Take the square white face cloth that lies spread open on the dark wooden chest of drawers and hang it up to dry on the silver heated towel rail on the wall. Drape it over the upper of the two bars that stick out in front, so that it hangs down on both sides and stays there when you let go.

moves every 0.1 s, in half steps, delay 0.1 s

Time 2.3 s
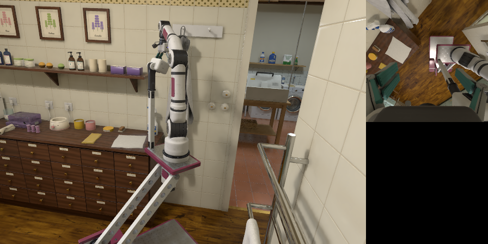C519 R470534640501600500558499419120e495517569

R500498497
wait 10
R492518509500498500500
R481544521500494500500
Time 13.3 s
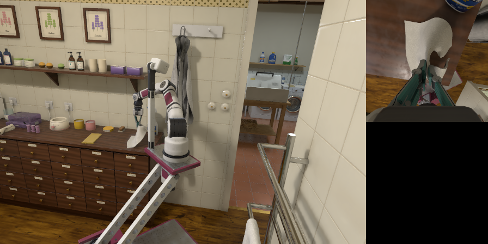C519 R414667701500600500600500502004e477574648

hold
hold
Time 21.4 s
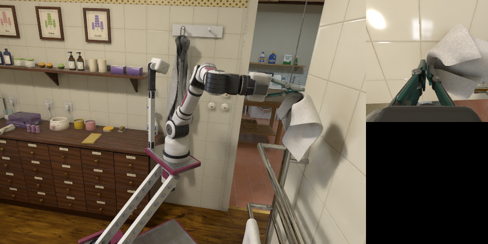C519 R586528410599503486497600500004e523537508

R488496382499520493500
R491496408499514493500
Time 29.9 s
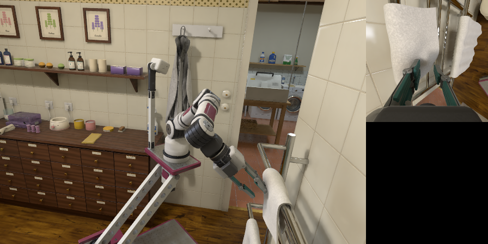C519 R559600395574567489434575511035e528557489

R468480509500500500507
R447470511
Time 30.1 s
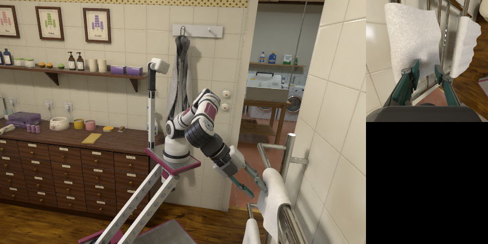C519 R557599395573567488434574510040e527555489

R429462512500500500508
R421458514
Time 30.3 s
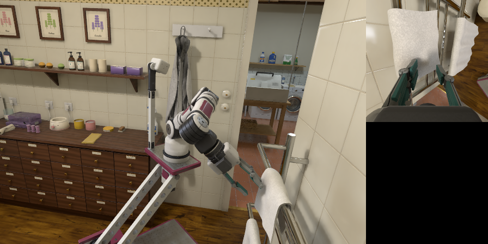C519 R550595396574567488434574511047e523553490

R419460516500500500505e467488499
R425462513
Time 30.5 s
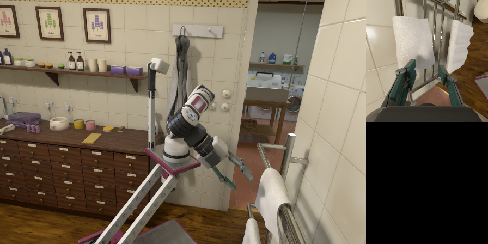C519 R542591398573567488434574510055e520552490

R435466513
R449472511
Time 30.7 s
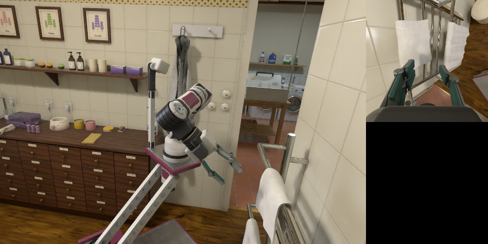C519 R532587399573567488434574511057e516551490

R464480507
R480488504
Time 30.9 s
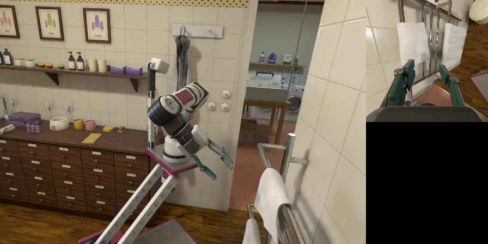C519 R529585400573567488434574511057e514550489

R493494504500500500503
hold
